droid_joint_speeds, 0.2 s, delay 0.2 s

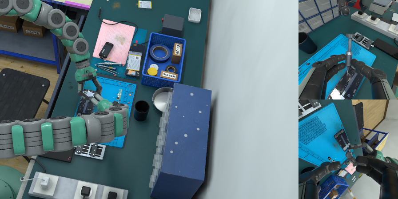R joints -33 14 26 14 6 27 -130, 654 12 196, -12 68 -72, -53 57 63, 31, tips 0 -25 130, 12 24 131, -12 24 131. L joints -16 11 30 22 -3 18 -10, 639 91 128, 12 -70 -71, -99 -17 0, 10, tips 0 14 144, 12 -13 146, -12 -13 146. Camera 455 -762 1531, 26 48 -84, 95 -29 13

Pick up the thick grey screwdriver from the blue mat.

[-0.08, 0.03, 0.00, 0.04, 0.06, -0.08, -0.01, 0.77, 0.000, 0.009, -0.005, 0.000, -0.010, -0.005, 0.000, -0.010, -0.005, 0.00, 0.00, 0.00, 0.00, 0.00, 0.00, 0.00, 1.00, 0.000, 0.000, 0.000, 0.000, 0.000, 0.000, 0.000, 0.000, 0.000]
